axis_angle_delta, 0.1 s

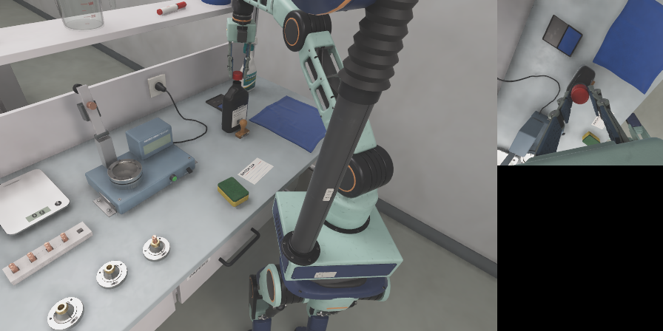R 623 245 253, 1 0 -100, 4 -100 0, 38. Camera -447 342 743, 74 -13 -67, -9 -99 9

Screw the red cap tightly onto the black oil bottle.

position: 0.0 0.0 -0.5; gripper: 2.9
